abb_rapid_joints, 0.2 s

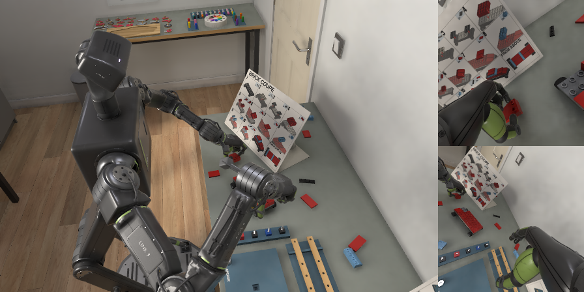R joints 55 60 -25 114 85 -90 2, 444 -267 325, 0 1 -100, 77 64 0, 84, tips 15 -3 124, 24 96 126, 6 97 126, -10 40 66, -22 39 59. L joints 26 47 -56 120 9 -86 81, 422 223 28, 3 1 -100, -93 -37 -3, 15, tips 17 -26 107, 18 -68 108, 6 -45 63, -10 -43 56, -22 -41 51. Torso joints 465. Base. Camera 260 -811 1061, 7 73 -68, 99 -14 -5
T_ROB_R: MoveAbsJ [55.1,59.9,-24.5,113.6,85.1,-90.3,2.4], vmax, fine, tool0;
T_ROB_R: g_MoveTo 84.4;
T_ROB_R: Set_thumb [15.2,-2.9,124.3];
T_ROB_R: Set_index [23.8,96.5,125.7];
T_ROB_R: Set_middle [6.4,96.5,125.6];
T_ROB_R: Set_ring [-9.9,40.2,65.7];
T_ROB_R: Set_little [-21.5,39.2,59.4];
T_ROB_L: MoveAbsJ [25.5,47.0,-55.8,119.9,8.6,-85.8,80.9], vmax, fine, tool0;
T_ROB_L: g_MoveTo 15.5;
T_ROB_L: Set_thumb [17.5,-25.6,106.7];
T_ROB_L: Set_index [17.5,-67.6,108.3];
T_ROB_L: Set_middle [6.5,-44.7,62.8];
T_ROB_L: Set_ring [-10.1,-43.1,55.9];
T_ROB_L: Set_little [-21.8,-41.4,51.1];
Set_torso [465.0];
Set_base [0.0,0.0,0.0];

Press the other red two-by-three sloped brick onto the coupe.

T_ROB_R: g_MoveTo 84.5;
T_ROB_R: Set_index [23.6,97.1,125.8];
T_ROB_R: Set_middle [6.5,96.3,125.6];
T_ROB_R: Set_ring [-9.9,40.3,65.8];
T_ROB_R: Set_little [-20.8,39.1,59.5];
T_ROB_L: MoveAbsJ [25.3,46.7,-56.0,119.2,8.2,-85.3,80.9], vmax, fine, tool0;
T_ROB_L: g_MoveTo 0.8;
T_ROB_L: Set_thumb [18.3,-35.1,103.4];
T_ROB_L: Set_index [18.2,-58.3,104.7];
T_ROB_L: Set_ring [-10.3,-43.4,55.6];
T_ROB_L: Set_little [-21.1,-40.6,51.9];
Set_base [0.2,0.0,0.0];
